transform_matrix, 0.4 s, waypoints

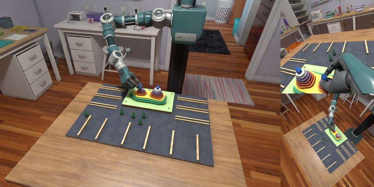R 478 -209 101, -1 79 -62, 100 3 3, 4, tips 16 34 125, 16 60 127, 7 44 68, -10 41 61, -21 40 55. Camera 1282 -30 667, -78 -17 -60, -21 98 0
matrix: -0.048 0.999 -0.006 0.478 0.614 0.034 0.788 -0.209 0.788 0.034 -0.615 0.101; gripper: 0.004; thumb: 0.016 0.034 0.125; index: 0.016 0.060 0.127; middle: 0.007 0.044 0.068; ring: -0.010 0.041 0.061; little: -0.021 0.040 0.055

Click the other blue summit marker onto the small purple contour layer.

matrix: -0.059 0.998 0.002 0.478 0.609 0.034 0.792 -0.208 0.791 0.048 -0.610 0.098; gripper: 0.000; thumb: 0.016 0.039 0.123; index: 0.017 0.054 0.124; middle: 0.006 0.044 0.068
